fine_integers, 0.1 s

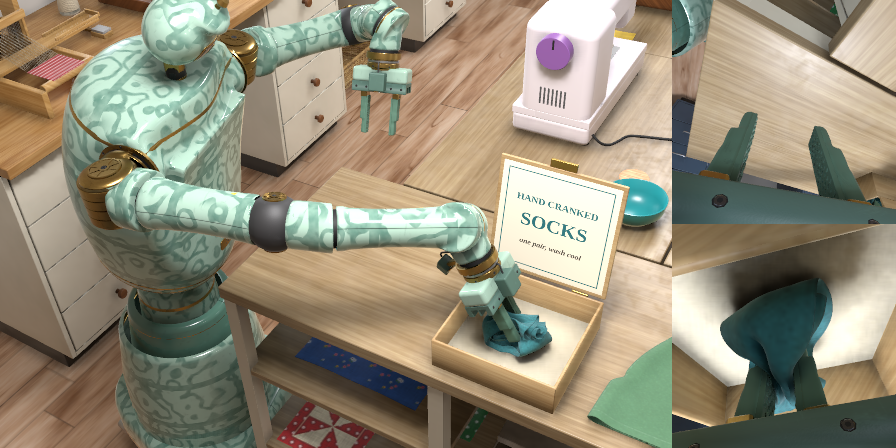R 799 -200 900, 49 -11 -87, 22 98 0, 15. L 445 191 995, 1 -42 -91, 100 3 0, 46. Base. Camera 931 -1200 1945, -31 71 -63, 94 34 -8
79929,-20038,90027,2869,26039,-719,1482,44503,19133,99488,19520,20077,-4306,4634,0,0,0

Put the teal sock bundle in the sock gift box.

79876,-19941,88528,2844,26027,-709,1117,44482,19158,99495,19515,20073,-4314,4634,26,10,1
